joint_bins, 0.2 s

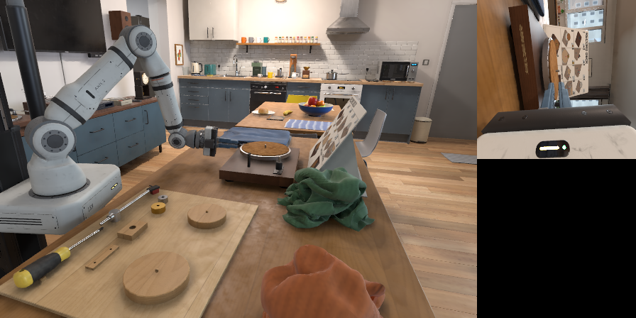R joints -45 42 123 -133 75 79, 584 302 83, 100 0 -8, 8 1 100, 8. Torso joints 405. Base. Camera 649 -790 401, -4 94 -33, 100 5 2

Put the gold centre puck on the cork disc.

128 128 128 128 128 128 21 128 128 128 128
